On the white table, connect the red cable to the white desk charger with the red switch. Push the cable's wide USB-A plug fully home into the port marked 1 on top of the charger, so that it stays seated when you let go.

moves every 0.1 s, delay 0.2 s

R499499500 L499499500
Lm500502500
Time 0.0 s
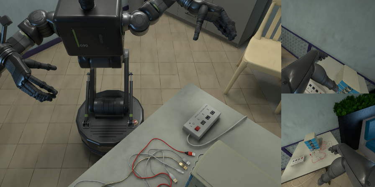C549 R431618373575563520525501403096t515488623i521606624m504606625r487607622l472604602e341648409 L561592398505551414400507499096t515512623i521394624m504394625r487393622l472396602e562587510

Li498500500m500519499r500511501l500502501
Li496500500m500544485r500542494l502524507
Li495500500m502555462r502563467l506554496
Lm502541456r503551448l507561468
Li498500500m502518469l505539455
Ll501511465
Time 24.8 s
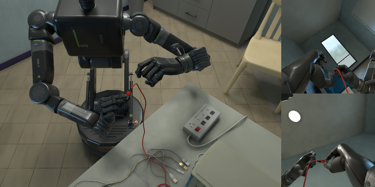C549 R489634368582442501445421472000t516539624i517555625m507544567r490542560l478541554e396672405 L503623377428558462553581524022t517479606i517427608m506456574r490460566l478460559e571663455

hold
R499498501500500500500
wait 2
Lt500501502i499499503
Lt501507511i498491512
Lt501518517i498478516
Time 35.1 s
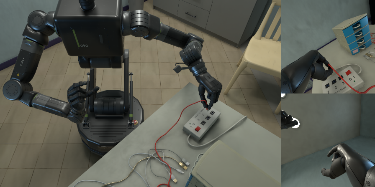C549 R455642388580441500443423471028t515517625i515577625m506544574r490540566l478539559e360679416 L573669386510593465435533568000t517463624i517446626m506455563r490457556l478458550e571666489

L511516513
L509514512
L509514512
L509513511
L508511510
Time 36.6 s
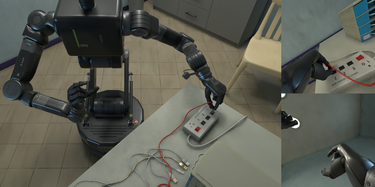C549 R455642388580441500443423471028t515517625i515577625m506544574r490540566l478539559e360679416 L584684396512594469431531565000t516463624i517446626m506455563r490457556l478458550e562674502

L498500500498499500500
L497502500496498501500
L497503500
L499503500498500500500
L499503500
L499502501
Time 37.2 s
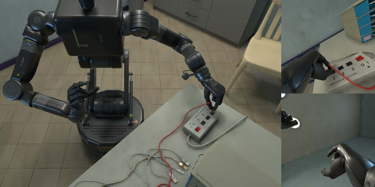C549 R455642388580441500443423471028t515517625i515577625m506544574r490540566l478539559e360679416 L583685396512593465429532563000t516463624i517446626m506455563r490457556l478458550e560676502

L499501501
hold
L498500500
L497499500
L496499499
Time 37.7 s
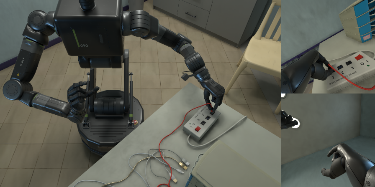C549 R455642388580441500443423471028t515517625i515577625m506544574r490540566l478539559e360679416 L583686396512593465430533563000t516463624i517446626m506455563r490457556l478458550e559677503

L496499499
L496500499
L496500500
L496500500
L497500500501500501500
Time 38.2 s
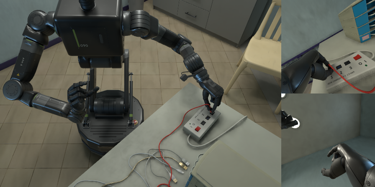C549 R455642388580441500443423471028t515517625i515577625m506544574r490540566l478539559e360679416 L582687395512593465430533563000t516463624i517446626m506455563r490457556l478458550e559677502

L499500499502501506500
L502500498503501511500
L505500499502502515500e509491497
L506501500501502517500e507492499
L506501500500502518500
